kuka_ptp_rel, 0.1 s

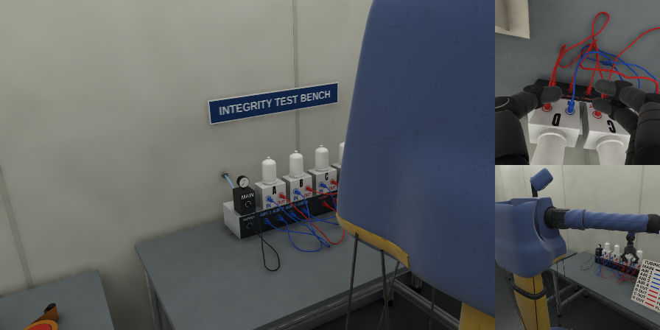R joints 84 71 -102 107 -68 -11 36, 673 -531 207, 12 0 -99, 3 100 0, 44, tips 0 -34 161, 15 33 164, -15 33 164. Torso joints 934. Base. Camera -361 719 799, 79 -52 -32, -57 -82 -6

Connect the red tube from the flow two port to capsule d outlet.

PTP_REL {A1 -0.10, A2 0.27, A3 0.31, A4 1.93, A5 -0.31, A6 -0.66, A7 1.60}
GRIP(69.2)
SET_thumb({thumb_x 0.0, thumb_y -2.1, thumb_z 2.3})
